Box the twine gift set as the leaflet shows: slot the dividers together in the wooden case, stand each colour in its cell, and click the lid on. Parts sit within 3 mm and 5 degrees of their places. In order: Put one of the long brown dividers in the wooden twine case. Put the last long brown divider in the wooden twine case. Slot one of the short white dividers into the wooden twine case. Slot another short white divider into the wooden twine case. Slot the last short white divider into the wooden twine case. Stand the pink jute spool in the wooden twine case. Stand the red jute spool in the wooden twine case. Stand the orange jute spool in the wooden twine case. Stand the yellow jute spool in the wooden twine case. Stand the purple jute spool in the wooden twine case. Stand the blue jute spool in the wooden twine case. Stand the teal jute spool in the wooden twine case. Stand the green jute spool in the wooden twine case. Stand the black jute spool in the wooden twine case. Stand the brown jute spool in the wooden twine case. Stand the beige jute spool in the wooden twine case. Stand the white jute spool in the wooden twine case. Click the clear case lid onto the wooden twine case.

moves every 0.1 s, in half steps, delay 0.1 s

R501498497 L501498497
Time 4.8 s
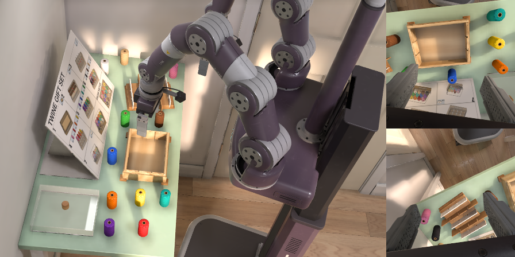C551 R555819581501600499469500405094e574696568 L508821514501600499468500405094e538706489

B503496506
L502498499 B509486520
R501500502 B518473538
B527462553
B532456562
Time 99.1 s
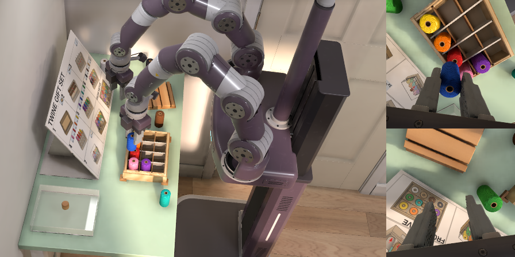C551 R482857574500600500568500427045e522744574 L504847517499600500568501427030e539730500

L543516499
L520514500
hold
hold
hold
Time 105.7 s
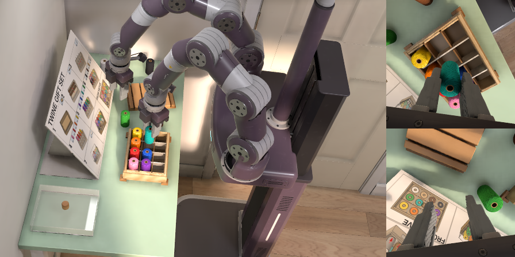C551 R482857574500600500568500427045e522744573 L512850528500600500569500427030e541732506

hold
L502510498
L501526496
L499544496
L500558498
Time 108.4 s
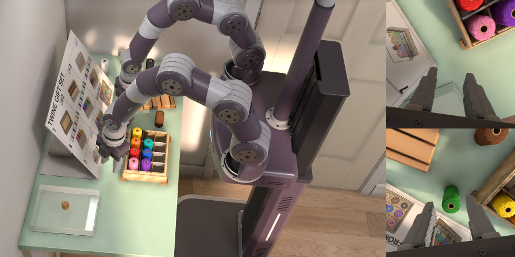C551 R491859558500600500568500427045e526742564 L478858493496600494578500437040e520745487

L417498413493490506500
L417498413495490505500
L419502414495492505500
L427508421495492505500
L447514441493492506500
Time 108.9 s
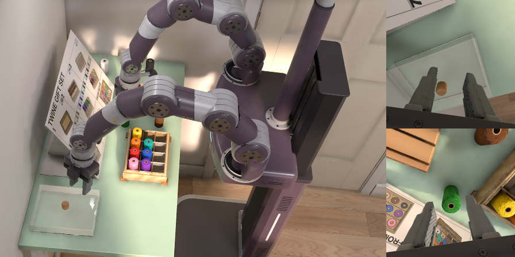C551 R491859558500600500568500427045e526742564 L457859471494599490583500444040e511755476

L466518464495494505500
L485514485497496505500
hold
L502498500
hold
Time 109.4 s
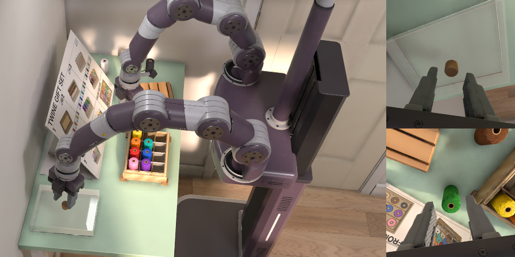C551 R491859558500600500568500427045e526742564 L450862464492599487585500447040e508760474

hold
hold
R500516500
R500532498
R502538500
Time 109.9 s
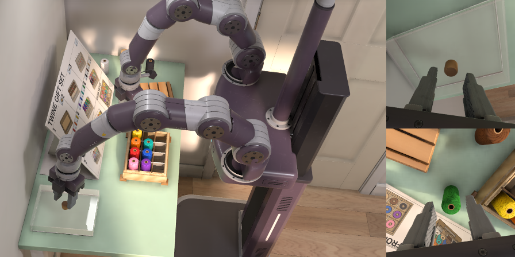C551 R491862558500600500568500427045e524744563 L450862464491599487585500447040e508760474

R502532500
R502518502
hold
R502498500
R502498500500500500460
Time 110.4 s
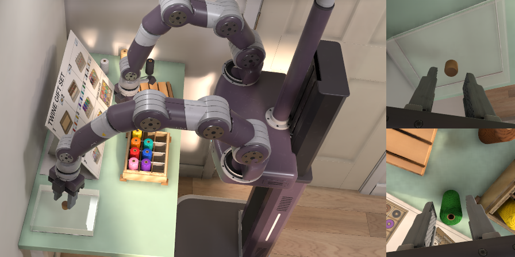C551 R491867558500600500568500427045e522748563 L450862464491599487585500447040e508760474

R502500500500500500460
R502498502500500500469
hold
R502494500
R502472500
R504444497
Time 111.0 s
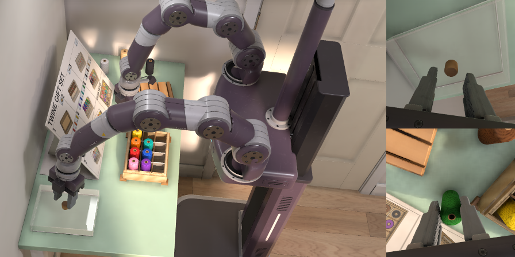C551 R491866558500600501568500427030e523746563 L450862464491599487585500447040e508760474

R516416489
R532406475
R554420454
R573448436
R581476428498498498500
